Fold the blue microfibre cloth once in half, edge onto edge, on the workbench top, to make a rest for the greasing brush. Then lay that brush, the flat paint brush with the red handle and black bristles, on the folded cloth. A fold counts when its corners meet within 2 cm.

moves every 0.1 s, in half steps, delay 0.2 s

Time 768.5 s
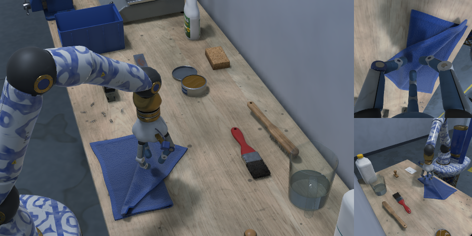C539 R477747519500600499400500498030t500477646i520511647m480511646e429645469

R550508585502470498500e551550553
R549508583502474498500
R543506571502478498500
R535506555500482498500
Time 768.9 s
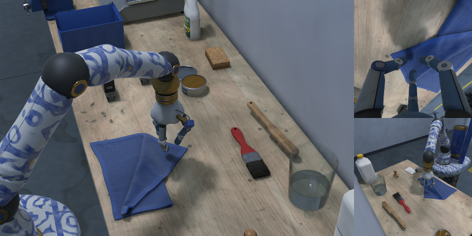C539 R489748538500600499403499476030t500477646i520511647m480511646e441657480

R518504531500488498500
R506502510
hold
hold
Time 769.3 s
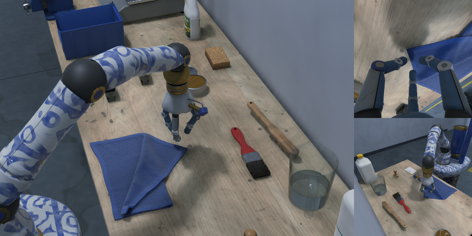C539 R493749545500600500405500467030t500477646i520511647m480511646e445663485

R500524498500502500500
R501548494500504500500
R501558494
R501554496500502500500
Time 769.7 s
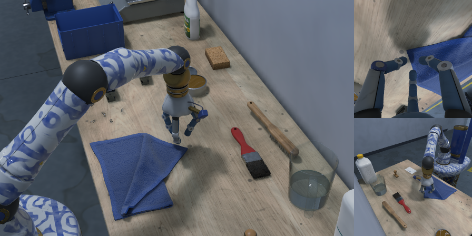C539 R493754545500600500405500469030t500477646i520511647m480511646e446664485

R500542498
R498532500
R500516500
hold
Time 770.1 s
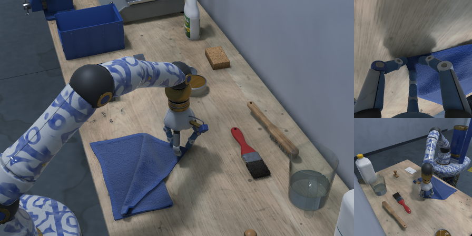C539 R494764544500600500405500470030t500477646i520511647m480511646e449668487

hold
R500506500t500502500i497499500m502500500
Rt500504500i496498500m503498500
hold
Rt500504500i496498500m503498500
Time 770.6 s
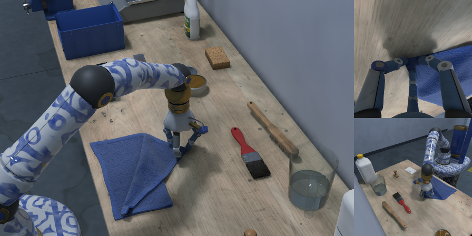C539 R494764544500600500405500470028t500478646i519511646m481511646e449668487

Rt500504501i496498501m503499501
Rt500504501m503499501
Rt500505500i497498501m503499501
Rt500506499i496498500m504498500
